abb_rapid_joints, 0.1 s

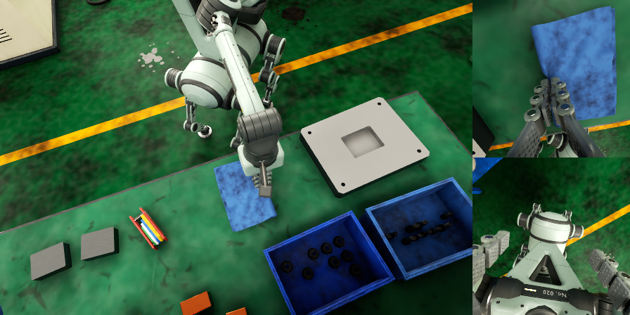R joints 146 17 -92 95 -35 99 -99, 332 28 1087, 0 0 -100, 0 -100 0, 116. L joints 115 6 116 42 53 89 0, 660 494 891, 2 1 -100, 69 -73 1, 2. Torso joints 227. Camera 897 611 1544, -37 -28 -89, -44 89 -9
T_ROB_R: MoveAbsJ [145.6,17.4,-92.2,95.4,-35.5,98.5,-98.6], vmax, fine, tool0;
T_ROB_R: g_MoveTo 116.0;
T_ROB_L: MoveAbsJ [114.7,6.3,116.4,42.4,52.9,89.2,0.3], vmax, fine, tool0;
T_ROB_L: g_MoveTo 1.6;
Set_torso [227.1];

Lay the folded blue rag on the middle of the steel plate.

T_ROB_R: MoveAbsJ [145.6,17.4,-92.2,95.5,-35.5,98.5,-98.6], vmax, fine, tool0;
T_ROB_L: MoveAbsJ [116.1,7.8,114.8,44.3,52.1,90.5,-0.3], vmax, fine, tool0;
T_ROB_L: g_MoveTo 0.3;
